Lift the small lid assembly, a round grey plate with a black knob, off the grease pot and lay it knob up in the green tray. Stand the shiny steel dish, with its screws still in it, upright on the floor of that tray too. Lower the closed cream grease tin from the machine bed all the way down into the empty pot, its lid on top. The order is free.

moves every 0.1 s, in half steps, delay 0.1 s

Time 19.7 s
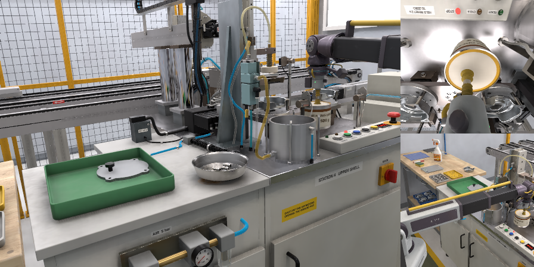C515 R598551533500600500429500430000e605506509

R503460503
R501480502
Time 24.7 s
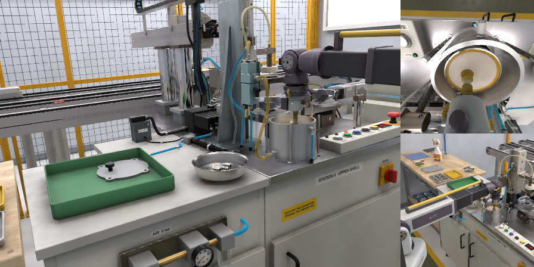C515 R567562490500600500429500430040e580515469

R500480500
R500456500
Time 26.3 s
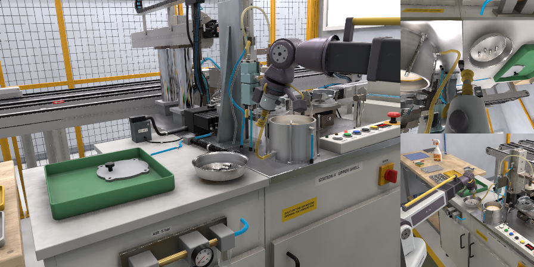C515 R533552458469592526429496429040e568508430

R429552465501498510500
R440542470500498508500
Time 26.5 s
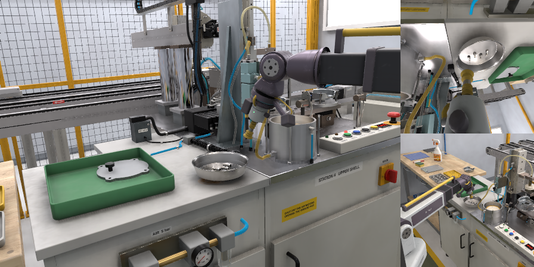C515 R523559453465590527430494429040e560517424

R457530480
R474518486501500502500
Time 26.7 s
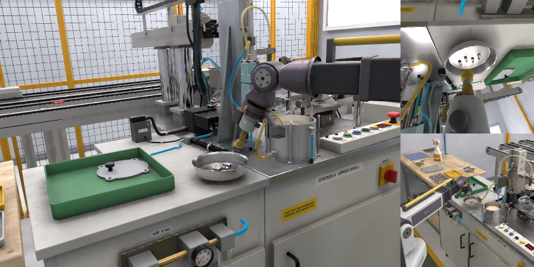C515 R518563450463589527431493428040e556520423

R488508495501500502500
R498502499
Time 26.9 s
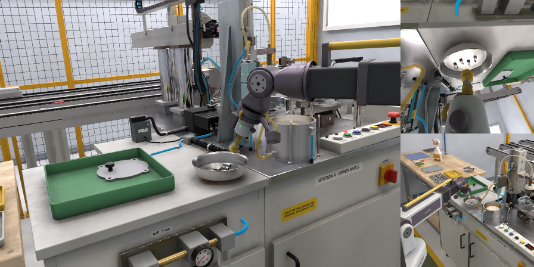C515 R516564449463589527431493428040e555521422

hold
hold
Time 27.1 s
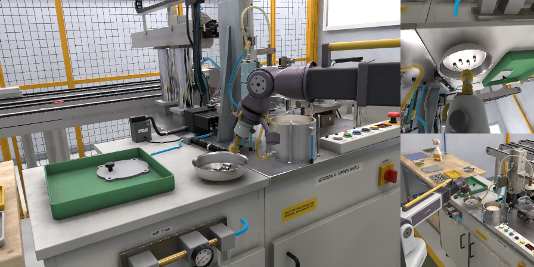C515 R517564450462589527431492428040e555521422

R495500503494500493500
R488504509490500486500
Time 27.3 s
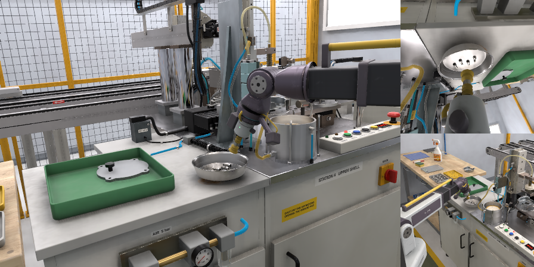C515 R516564450464590526431493428040e554521423

R481512513484500477500
R481518513480500472500
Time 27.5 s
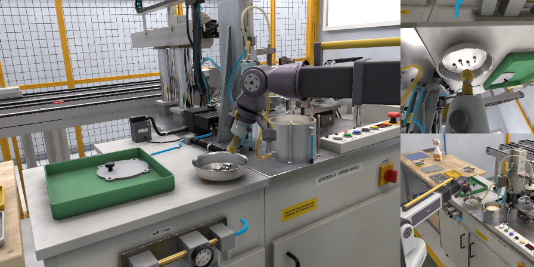C515 R514565451471593521430494429040e549520426

R483526513478500471500
R488536509478500471500
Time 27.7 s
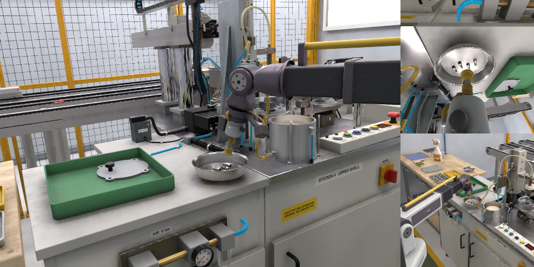C515 R513567452478596516430496429040e545520429

R493542506480500472500
R497542503483500476460
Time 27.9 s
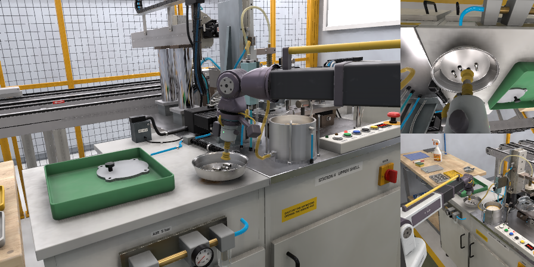C515 R512572453491599506429498429040e536523435

R500538500487500483500
R500532500493500489500
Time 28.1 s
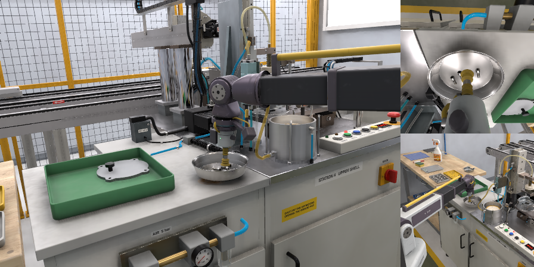C515 R511576453498600501429499430000e533527438

R502524499497500495500
R500520500
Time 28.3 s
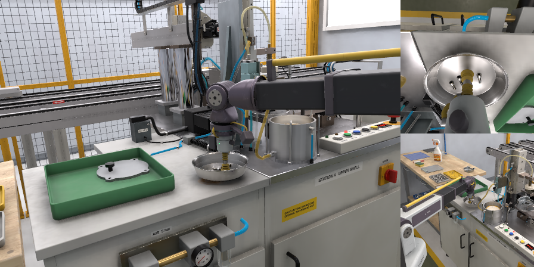C515 R512579453500600500429500430000e532529439

R500512500
hold
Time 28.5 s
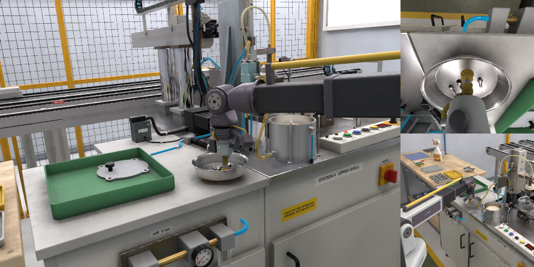C515 R512580453500600500429500430000e532530439

hold
R500486500
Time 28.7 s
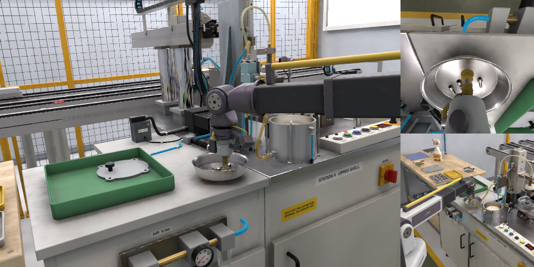C515 R512580453500600500429500430000e532530439

R500468500
R500446500
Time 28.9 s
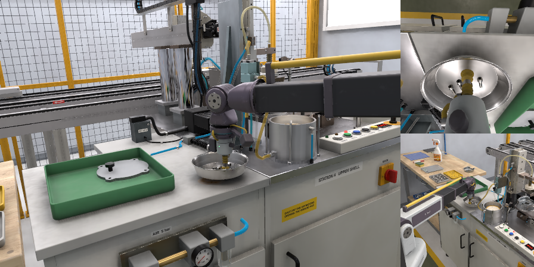C515 R512578453500600500429500430000e532528439

R500434500
R500440500
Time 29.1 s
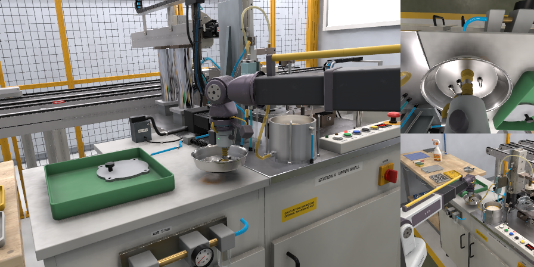C515 R512571453500600500429500430000e532522439

R500456500
R500474500
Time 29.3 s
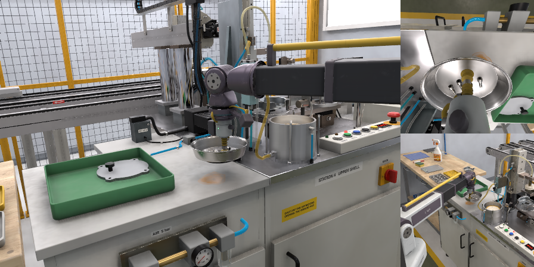C515 R512566453500600500429500430000e532518439

hold
hold
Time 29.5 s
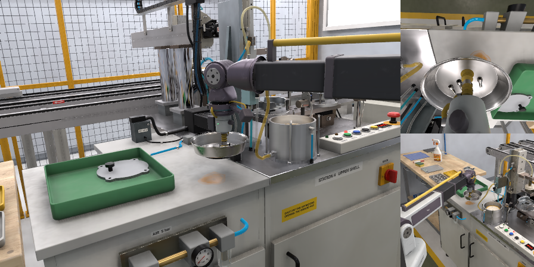C515 R512565453500600500429500430000e532517439

hold
R481496493
R461496486
